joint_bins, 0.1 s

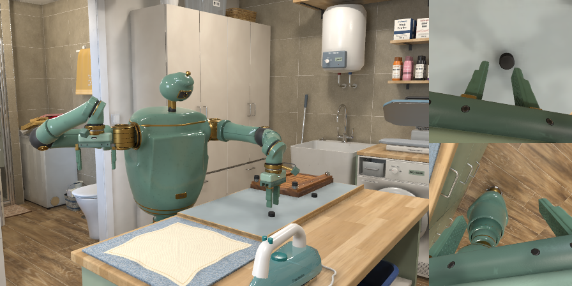R joints 99 102 -59 133 -127 147 -173, 268 -421 212, 0 0 -100, -50 -87 0, 110. L joints 98 16 -90 58 124 -109 91, 618 127 61, -1 0 -100, 24 -97 0, 36. Torso joints 288. Base. Camera 1649 -880 497, -81 58 -14, 58 81 0

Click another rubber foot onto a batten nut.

128 128 128 128 128 128 128 255 127 125 128 124 127 129 126 83 128 128 128 128
